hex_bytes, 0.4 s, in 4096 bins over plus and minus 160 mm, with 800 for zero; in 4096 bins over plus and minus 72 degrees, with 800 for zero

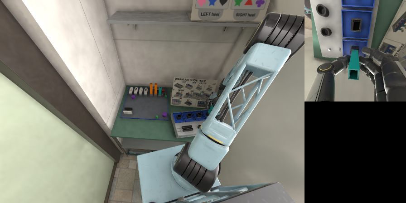R 529 790 566, 3 100 -2, -13 2 99, 17, tips 0 -23 177, 30 27 178, 0 17 178, -30 27 178. Base. Camera 951, 0 77 64, 100 0 0

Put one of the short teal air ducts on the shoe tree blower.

80F804873800800800FC3800800800800800800800800800800800800800800800
